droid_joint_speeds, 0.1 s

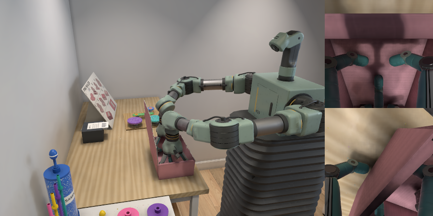R joints 84 29 -92 89 -127 102 117, 537 -138 9, 1 0 -100, -3 100 0, 47, tips 0 -28 133, 28 18 134, -28 18 134. L joints 88 11 -101 80 -118 94 73, 531 11 2, 0 0 -100, 85 52 0, 41, tips 0 29 132, 25 -14 132, -24 -14 132. Torso joints 306. Base. Camera 726 923 677, -15 -91 -38, -99 17 -1

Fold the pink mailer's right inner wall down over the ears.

[0.00, 0.00, 0.00, 0.00, 0.00, 0.00, 0.00, 0.80, 0.000, 0.036, 0.010, 0.000, 0.000, 0.000, 0.000, 0.000, 0.000, 0.00, 0.00, 0.00, 0.00, 0.00, 0.00, 0.00, 0.70, 0.000, 0.000, 0.000, 0.000, 0.000, 0.000, 0.000, 0.000, 0.000, 0.000, 0.000, 0.000, 0.00]
